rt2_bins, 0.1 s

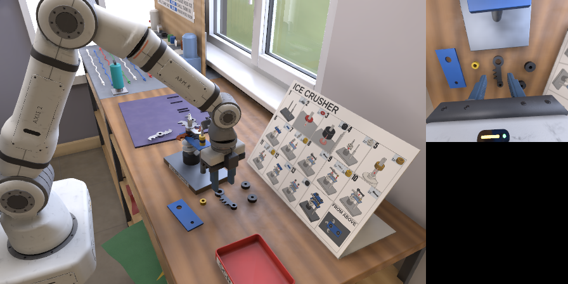R 534 -52 62, 1 0 -100, 97 25 1, 43. Camera 266 -694 643, 29 79 -54, 94 -35 0

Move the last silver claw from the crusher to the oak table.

0 128 132 146 128 128 128 155
